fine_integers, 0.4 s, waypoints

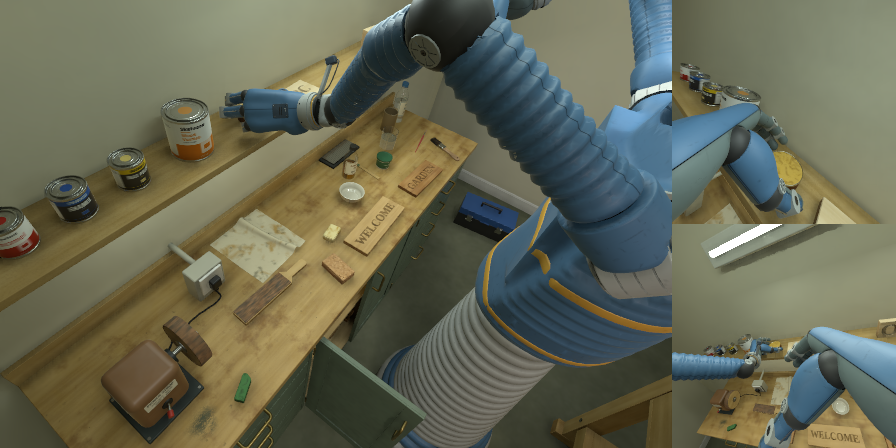R 513 -50 1658, -3 73 -68, 99 -5 -10, 154, tips 26 -17 196, 37 167 199, 7 168 200, -22 168 194. L 935 190 1424, 70 -40 -59, -56 -82 -11, 108, tips 26 -8 198, 42 -141 200, 11 -143 200, -18 -65 105. Camera 253 860 2016, 32 -59 -74, -81 -58 12
51345,-5030,165784,-17940,-16297,-6791,15360,2632,-1723,19640,3711,16702,19851,696,16781,19960,-2207,16840,19372,93549,19021,142370,25175,-8493,13205,10836,2600,-752,19818,4177,-14105,20006,1104,-14251,19983,-1847,-6468,10533

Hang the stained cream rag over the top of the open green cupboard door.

51254,-5063,165821,-17945,-16312,-6799,15360,2631,-1722,19640,3712,16702,19851,695,16780,19960,-2208,16840,19372,85624,20722,146612,25335,-9226,12572,10820,2616,-765,19822,4187,-14134,20004,1111,-14290,20013,-1853,-6455,10607
